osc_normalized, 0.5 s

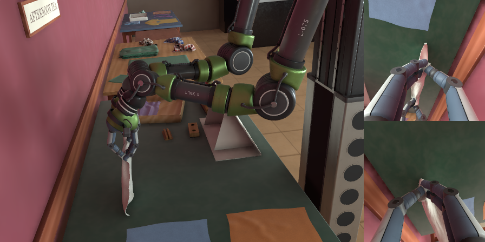R 578 -132 194, -1 0 -100, -97 26 1, 0, tips 0 -4 145, 12 2 146, -12 3 148. L 583 52 228, 9 -4 -100, 99 10 9, 0, tips 0 6 145, 12 -1 147, -12 -3 148. Base. Camera 479 959 743, -8 -90 -42, -99 12 -7

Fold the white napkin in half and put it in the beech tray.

[-0.113, 0.036, -0.162, 0.014, 0.054, 0.043, 0.99, 0.000, 0.000, 0.000, 0.000, 0.000, 0.000, 0.000, 0.000, 0.000, -0.132, 0.043, -0.193, 0.015, 0.028, -0.007, 1.00, 0.000, 0.000, 0.000, 0.000, 0.000, 0.000, 0.000, 0.000, 0.000, 0.000, 0.000, 0.000]
